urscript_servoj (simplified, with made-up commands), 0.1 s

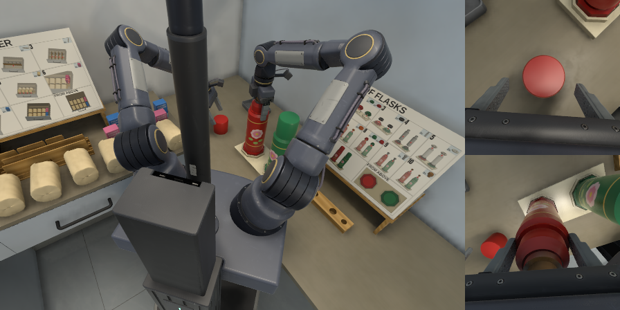R joints 4 40 41 97 -45 70 -67, 447 -60 230, 0 0 -100, -85 -53 0, 78. L joints 21 55 26 84 -23 46 -79, 546 142 85, 1 -42 -91, -100 -1 0, 100. Torso joints 569. Base. Camera -345 -141 819, 67 15 -73, 26 -96 4
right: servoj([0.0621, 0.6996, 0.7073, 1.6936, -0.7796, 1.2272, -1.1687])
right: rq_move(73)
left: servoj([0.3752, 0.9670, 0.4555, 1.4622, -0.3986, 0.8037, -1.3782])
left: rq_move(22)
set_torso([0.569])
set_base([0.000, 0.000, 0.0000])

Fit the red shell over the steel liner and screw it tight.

right: servoj([-0.0144, 0.6663, 0.5878, 1.6946, -0.7104, 1.1785, -0.6588])
right: rq_move(101)
left: servoj([0.3750, 0.9657, 0.4562, 1.4621, -0.3981, 0.8046, -1.3781])
